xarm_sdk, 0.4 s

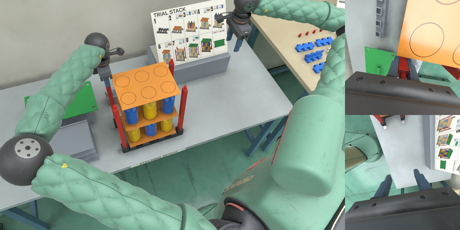R 545 -406 1201, 0 0 -100, 91 -42 0, 60. L 829 67 1093, 0 0 -100, -91 42 0, 20. Base. Camera 149 414 1997, 34 -40 -85, -71 -70 4
right.set_servo_cartesian([545.4, -405.8, 1201.0, -180.0, 0.0, 65.1])
right.set_gripper_position(460)
left.set_servo_cartesian([828.5, 66.7, 1092.7, 180.0, -0.1, -114.7])
left.set_gripper_position(151)
base.move(0.0, 0.0, 0.0)

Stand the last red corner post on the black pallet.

right.set_servo_cartesian([545.5, -405.8, 1201.0, -180.0, 0.0, 65.1])
left.set_servo_cartesian([828.6, 66.7, 1081.7, 180.0, -0.1, -114.7])
left.set_gripper_position(0)
base.move(0.1, 0.0, 0.0)
